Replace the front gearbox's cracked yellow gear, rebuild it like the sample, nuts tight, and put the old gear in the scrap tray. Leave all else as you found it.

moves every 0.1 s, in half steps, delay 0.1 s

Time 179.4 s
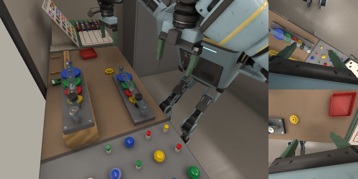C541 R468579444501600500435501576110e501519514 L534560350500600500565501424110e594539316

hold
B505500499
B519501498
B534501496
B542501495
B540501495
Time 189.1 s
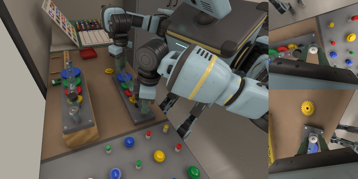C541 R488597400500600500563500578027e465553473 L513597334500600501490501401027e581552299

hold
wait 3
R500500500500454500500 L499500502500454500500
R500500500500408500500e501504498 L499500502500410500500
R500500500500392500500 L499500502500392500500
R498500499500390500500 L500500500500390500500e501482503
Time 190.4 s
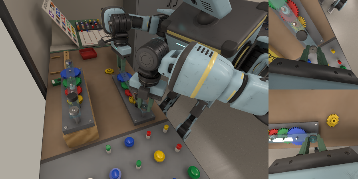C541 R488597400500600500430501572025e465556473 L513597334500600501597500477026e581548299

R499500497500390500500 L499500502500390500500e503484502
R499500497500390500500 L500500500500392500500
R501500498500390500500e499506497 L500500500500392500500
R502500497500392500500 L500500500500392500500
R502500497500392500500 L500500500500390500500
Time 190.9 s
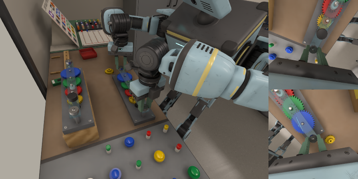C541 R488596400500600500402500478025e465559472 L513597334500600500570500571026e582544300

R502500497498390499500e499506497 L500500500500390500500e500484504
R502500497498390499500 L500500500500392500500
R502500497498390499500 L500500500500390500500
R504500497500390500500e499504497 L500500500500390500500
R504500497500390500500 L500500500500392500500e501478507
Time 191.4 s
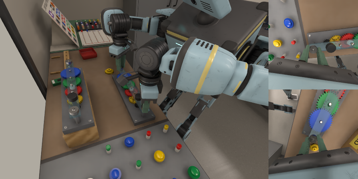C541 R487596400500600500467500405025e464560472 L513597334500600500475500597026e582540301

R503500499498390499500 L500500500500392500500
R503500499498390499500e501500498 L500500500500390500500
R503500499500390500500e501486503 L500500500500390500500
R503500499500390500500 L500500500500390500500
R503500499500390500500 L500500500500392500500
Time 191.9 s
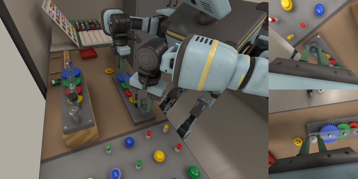C541 R487596400500600500564500423025e464560472 L513597334500600500405500530026e583535302

R503500499500390500500e499506497 L500502500500390500500
R503500499500398500500 L502502501500398500500
R502500501500436500500 L500502500500436500500
hold
hold
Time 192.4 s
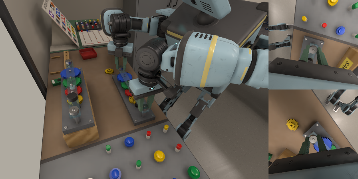C541 R488596400500600499600500491025e464561471 L513597334500600501412500453026e583532304

hold
R502500501500500500514 L500502500500500500515
R502500501500500500510 L500502500500500500510
hold
hold
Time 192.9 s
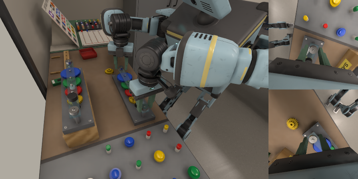C541 R488596400500600499600500492035e464561471 L513597334500600501412500452036e583532304

R498500499500526500500 L500498500500526500500e499496502
R498500499500568500500 L500498500500568500500
R500500500500598500500e500492504 L500498500500598500500
R500500500500608500500 L500500500500608500500
R500500500500608500500 L500500500500610500500
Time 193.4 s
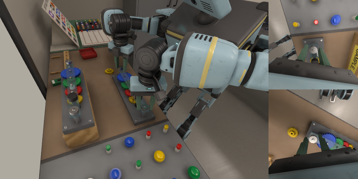C541 R488596400500600500576500435035e464560472 L513596334500600500401500514036e583535303

R500500500500610500500e501488503 L500500500500610500500
R500500500500610500500 L500500500500610500500
R500500500500610500500 L500500500500610500500
R500500500500610500500e501492503 L500502500500608500500e500514496
R500500500500610500500 L500500500500610500500
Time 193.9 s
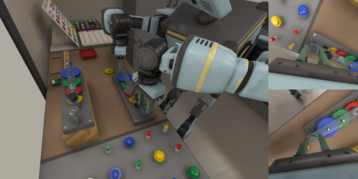C541 R488596400500600500483500401035e465558472 L513597334500600500460500592036e582540301

R500500500500608500500 L500498500500608500500
R500500500498608499500e502492501 L500500500500608500500
R500500500498610499500 L500502500500610500500
R500500500500610500500e501486503 L500500500500610500500e499510497
R500500500501610498500 L500500500500610500500
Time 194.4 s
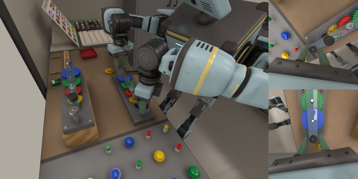C541 R488596400500600499412500453035e465556473 L513597334500600500549500587036e582544300

R500500500500610500500 L500500500500608500500
R500500500500608500500e499492502 L500502500500608500500
R500498500500608500500 L500500500500610500500
R500500500500610500500e502486505 L500500500500610500500
R500500500498610499500 L500500500500610500500
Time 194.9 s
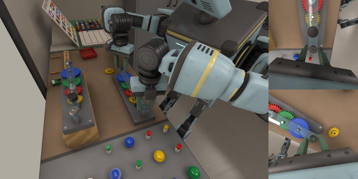C541 R488596400500600500420500560035e465553473 L513597334499600500600501493036e581548299

R500500500498608499500 L500500500498608499500e497506501
R500500500500610500500 L500500500498608499500
R500500500500608500500 L500500500501608498500
R500500500500608500500e502486505 L500500500501610498500
R500500500498610499500 L500500500500610500500
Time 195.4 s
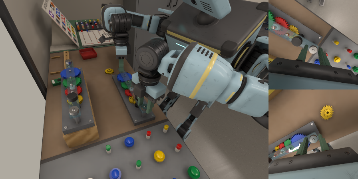C541 R488596400500600500508500600035e466550474 L513597334500600501547500412036e581551299

R500498500498610499500 L499500502500608500500e498502499
R500500500501586498478 L500502500500584500478
R498500499500542500500 L500500500500542500500
hold
hold
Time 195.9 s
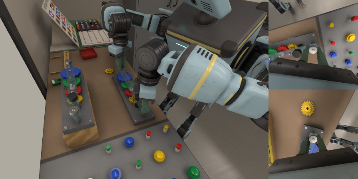C541 R488596400500600500563500578026e466549474 L513597334500600500490500401026e581551299

R500500500500474500500 L499500502500476500500
R500500500500432500500 L500500500500432500500
R499500497500400500500e498506499 L500500500500402500500
R499500497500390500500 L500500500500390500500
R499500497500390500500 L500500500500390500500
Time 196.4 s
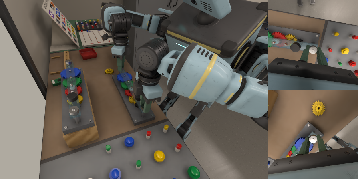C541 R488596400500600500504500600025e465551474 L513597334500600500551500414026e581550299

R499500497500390500500e498508499 L500500500500392500500e501482503
R499500497500390500500 L500500500500392500500
R499500497500390500500 L500500500500390500500
R499500497500392500500e498510499 L500500500500390500500
R499500497500390500500 L500500500500390500500
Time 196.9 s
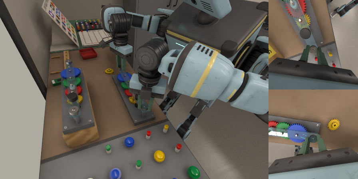C541 R488596400500600500423500564025e465553473 L513597334500600500599500488026e581548299

R499500497500390500500 L500500500500390500500
R499500497500390500500e499506497 L500500500500390500500e503484502
R501500498500390500500 L500500500500390500500
R501500498500390500500 L500500500500392500500
R501500498500390500500e499506497 L502500501500392500500
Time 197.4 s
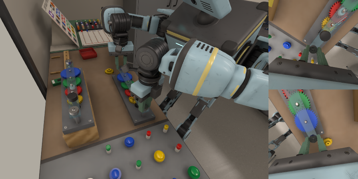C541 R488596400500600500409500459025e465556473 L513597334500600500554500584026e582544300

R502500497500390500500 L502500501500390500500
R502500497498390499500 L502500501500390500500e502480505
R501500498498390499500 L502500501500390500500
R501500498500390500500e499506497 L502500501500390500500
R501500498500390500500 L502500501500392500500
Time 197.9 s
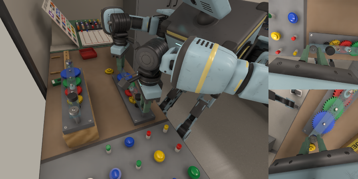C541 R487596400500600500487500401025e465558472 L513596334500600500456499590026e582539301

R501500498500390500500 L502500501500392500500
R501500498500390500500e499506497 L502500501500390500500
R501500498500390500500 L502500501500390500500
R501500498500390500500 L502500501500390500500e502476508
R501500498500392500500 L502500501500390500500
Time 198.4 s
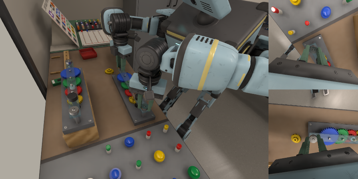C541 R488596400500600500572500430025e464559472 L513596334500600500402500520026e583536302

R501502498500392500500 L502500501500392500500
R501502498500414500500e499502502 L502500501500416500500
R501502498500456500500 L502500501500458500500
hold
hold
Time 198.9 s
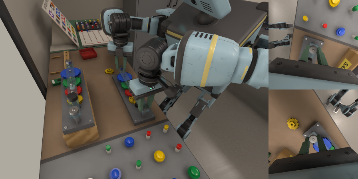C541 R488596400500600500600500492025e464561471 L513596334500600500412500453026e583532304

R500500500500500500500 L500500500500500500500
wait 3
R500500500500500500515 L500500500500500500515
R500500500500500500510 L500500500500500500510
hold
hold
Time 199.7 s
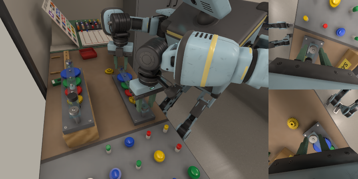C541 R488596400500600500600500493035e464561471 L513596334500600500412500452036e583532304

R500500500500504500500 L500500500500504500500
R501500498500538500500 L500500500500538500500
R501500498500582500500 L502500501500580500500
R500500500500604500500e500494504 L502500501500604500500
R500500500500608500500 L500500500500608500500
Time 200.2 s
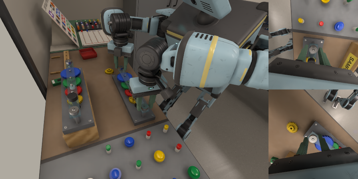C541 R488596400500600500589500455035e464560471 L513596335500600500401500490036e583535302

R500500500500610500500e501488503 L500500500500608500500
R500500500500610500500 L498500499500610500500
R500500500500608500500 L500500500500610500500
R500500500500610500500e501490503 L500500500500610500500e499510497
R500500500500610500500 L500500500500608500500
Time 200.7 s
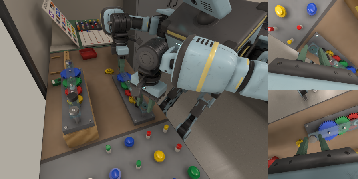C541 R488596400500600500509500400035e465558472 L513596334500600500439500579036e582540301

R500500500500610500500 L500500500500610500500
R500500500500608500500e501490503 L500500500500610500500
R500500500500610500500 L500500500500610500500
R500500500500610500500 L500500500500608500500
R500500500500608500500e500490504 L500502500500608500500
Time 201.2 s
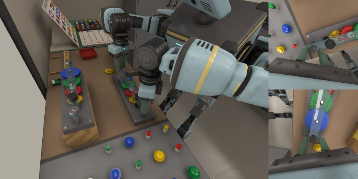C541 R488596400500600500419500441035e465556472 L513596334500600500536500593036e582544300

R500500500500610500500 L500502500500610500500
R500500500500610500500 L500500500500610500500e498508499
R500500500498610499500 L500500500500610500500
R500500500498610499500e503488504 L500498500500610500500
R500500500500608500500 L500500500500608500500
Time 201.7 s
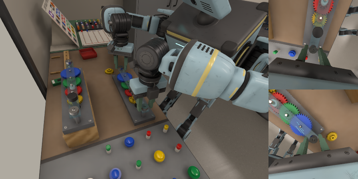C541 R488596400500600499404500529035e465554473 L513596334500600500596500528036e581547299

R500500500500610500500 L500500500500610500500
R500500500500610500500e502490501 L500502500500610500500
R500498500498608499500 L500500500500608500500
R500500500498608499500 L502502501498608499500e497506501
R500500500501610498500 L500500500498610499500
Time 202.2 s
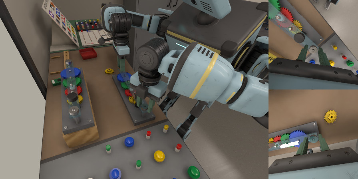C541 R488596400500600499483501599035e465550474 L513596334500600501567501426036e581550299

R500500500500610500500e503486499 L499500502500610500500
R500500500500606500478 L500500500500606500478
R500500500500574500500 L500500500500574500500
R500500500500530500500
hold
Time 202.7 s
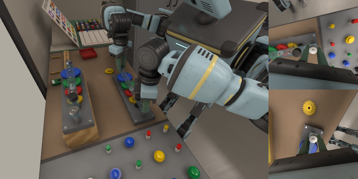C541 R488596400500600500562500578026e466548474 L513596334500600500490500400026e581552299

R500500500498496499500 L499500502500498500500
R500500500498462499500 L499500502500464500500
R500500500499420502500e500502500 L499500502500420500500e502488501
R498500499499396502500 L499500502500396500500
R498500499500392500500 L499500502500390500500
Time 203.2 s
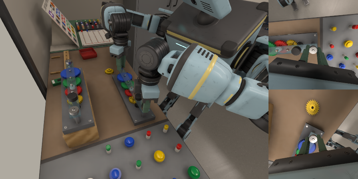C541 R488596400500600500538500593025e466549474 L513596334500600500518500402026e581551299

R498500499500392500500 L500500500500390500500
R499500497500390500500e498506499 L500500500500390500500e504486500
R499500497500390500500 L500500500500390500500
R499500497500390500500 L500500500500390500500
R499500497500390500500 L500500500500392500500
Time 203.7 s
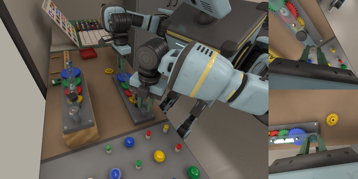C541 R488596400500600500433500574025e465552473 L513596335500600500597500474026e581548299

R499500497500392500500e499506497 L500500500500392500500e501486503
R499500497500390500500 L500500500500390500500
R500500496500390500500 L500500500500390500500
R500500496500392500500e498508495 L503500499500390500500
R502500497498392499500 L503500499499390502500
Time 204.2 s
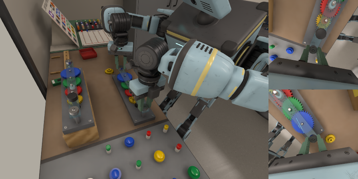C541 R488596401500600500400500492025e465554473 L513596335500600500579500561026e581546300

R502500497498390499500 L502500501500392500500e503482504
R502500497498390499500 L502500501500390500500
R502500497498390499500e500506496 L502500501500390500500
R504500497500388500500 L503500502500390500500
R504500497500390500500 L503500502500390500500
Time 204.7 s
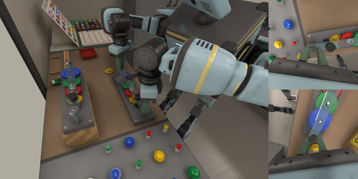C541 R487596400500600500463500407025e465557472 L513596334500600500480499598026e582541300

R504500497498390499500e500506496 L503500502500390500500
R504500497500390500500 L503500502500392500500e501480507
R504500497500390500500 L503500502500392500500
R503500499500390500500 L503500504500390500500
R503500499500390500500 L503500504500390500500
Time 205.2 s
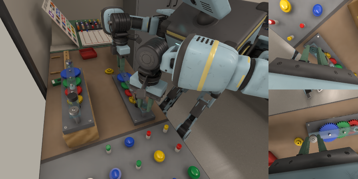C541 R487596400500600500560500420025e464559472 L513596334499600500406499534026e583536302

R503500499500390500500e499506497 L503500504500392500500e500478509
R503500499500394500500 L501500503500394500500
R503500499500426500500 L501500503500428500500
L501500503500470500500
R502500501500494500500
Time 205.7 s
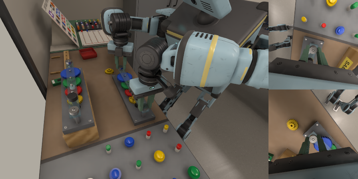C541 R488596400500600499599500489025e464561471 L513596334500600500411500455026e583532303

hold
hold
R502500501500500500515 L501500503500502500514
R502500501500500500510 L501500503500502500510
hold
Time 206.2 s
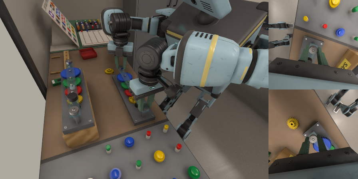C541 R488596400500600499600500492035e464561471 L513596334500600500412500453040e583532304

hold
R500500500500504500500 L500502500500502500500
R500500500500538500500 L500500500500536500500
R498500499500580500500e501490498 L500498500500580500500
R498500499500602500500 L498500499500604500500
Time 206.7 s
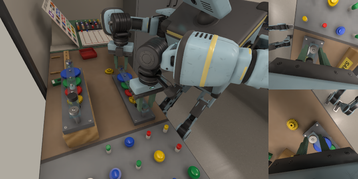C541 R488596400500600499596500473035e464560471 L513596335500600500404500470036e583534303

R500500500500608500500 L499500497500608500500e502516492
R500500500500610500500 L500500500500608500500
R500500500498608499500e502490501 L500500500500608500500
R500500500498608499500 L500500500501610498500
R500500500500610500500 L500500500500610500500
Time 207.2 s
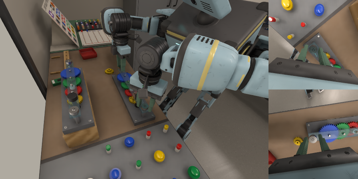C541 R488596400500600499528499404035e464558472 L513596335500600500424499565036e582539301

R500500500501610498500e501488503 L500500500500608500500
R500500500500610500500 L500500500500608500500
R500500500500610500500 L500500500500610500500e499510497
R500500500500608500500 L500500500500610500500
R500500500500610500500e501486503 L500500500500610500500
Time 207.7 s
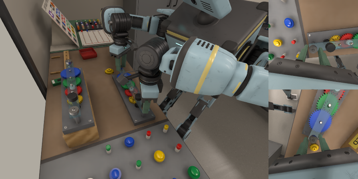C541 R488596400500600499441500419035e465556472 L513596334500600500506500600036e582542300

R500500500500610500500 L500502500500610500500
R500500500498610499500 L500500500500610500500
R500500500498608499500 L500498500500608500500
R500500500500610500500e501488503 L500500500500610500500e501506498
R500500500501610498500 L500500500500610500500
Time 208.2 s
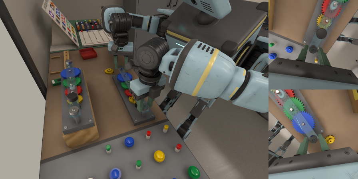C541 R488596400500600499402500518035e465553473 L513596334499600500593500538036e581547299

R500498500498608499500 L500500500500608500500
R500500500498608499500e502492505 L500500500500608500500
R500500500500608500500 L500502500498608499500
R500500500500610500500 L500502500498610499500
R500500500500610500500e502486505 L499500502500610500500
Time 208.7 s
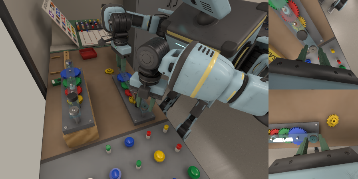C541 R488596400500600499464500593035e465551473 L513596334500600500581500441036e581550299

R500500500500610500500 L500500500500610500500
R500498500498608499500 L500500500500608500500e498502499
R500500500498606499478 L500500500500606500478
R500500500500572500500 L500500500500572500500
R500500500500530500500 L500500500500530500500
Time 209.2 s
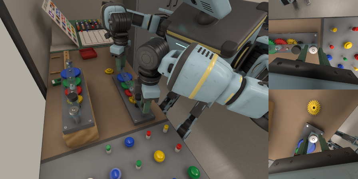C541 R488596400500600499558500582026e466549474 L513596334499600500496500400027e581552299

R500500500500506500500
R500500500500498500500 L499500502500498500500
R501500498500462500500 L499500502500464500500
R501500498500420500500e499504497 L500500500500420500500
R501500498500396500500 L500500500500396500500
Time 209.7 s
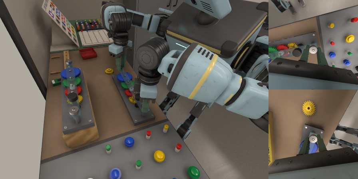C541 R488596400500600500547500588025e466549474 L513596334499600500508500400026e581551299

R501500498500390500500 L500500500500390500500
R501500498500388500500e499508497 L499500502500390500500e502484501
R499500497500388500500 L500500500500390500500
R499500497500388500500 L500500500500390500500
R499500497500388500500e498508499 L500500500500390500500
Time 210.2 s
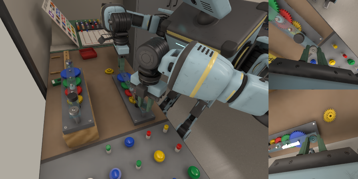C541 R488596400500600499450501587025e465552474 L513596334500600500589500455026e581549299

R499500497500388500500 L502500501500390500500
R499500497499390502500 L502500501500392500500
R499500497499388502500 L502500501500390500500e503484502
R502500497499388502500e498504495 L502500501500390500500
R502500497499390502500 L502500501500392500500
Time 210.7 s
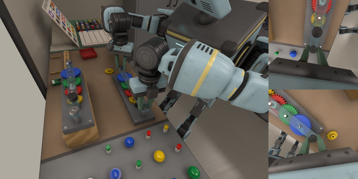C541 R488596400501600500400501503025e465554473 L513596334500600500585500553026e581545300

R502500497499390502500 L502500501500392500500
R502500497499388502500 L502500501500390500500
R502500497499388502500e498508499 L502500501500390500500
R502500497499388502500 L502500501499390502500
R502500497499388502500 L502500501499392502500e505480503
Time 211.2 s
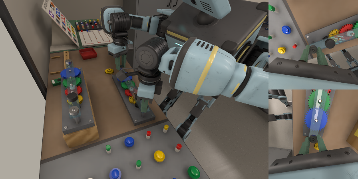C541 R487596400500600500445500416025e465557472 L513596334500600500500500600026e582542300

R502500497500388500500 L502500501500392500500
R504500497498390499500e500506496 L502502501500390500500
R504500497498388499500 L502502501500390500500
R504500497500388500500 L502502501500392500500e501480507
R503500499498388499500 L502502501500390500500
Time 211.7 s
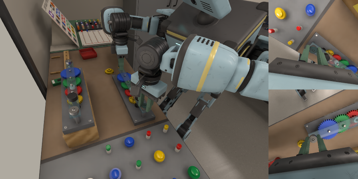C541 R487595400500600500542500409025e464559471 L513596334499600500415499553026e583537301

R503500499498388499500e500506500 L502502501500390500500
R503500499500388500500 L502502501500390500500
R503500499500392500500 L502502501500394500500e502478508
R503502499500426500500 L502502501500426500500
R503502499500470500500 L501502503500470500500
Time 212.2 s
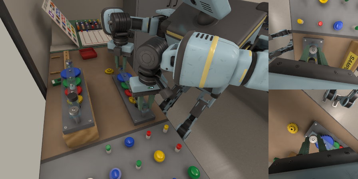C541 R488595400500600499599500485025e464561471 L513596334500600500409500458026e583532304

hold
hold
R503502499500500500514 L501502503502502501514
R503502499500500500510 L501502503502502501510
hold
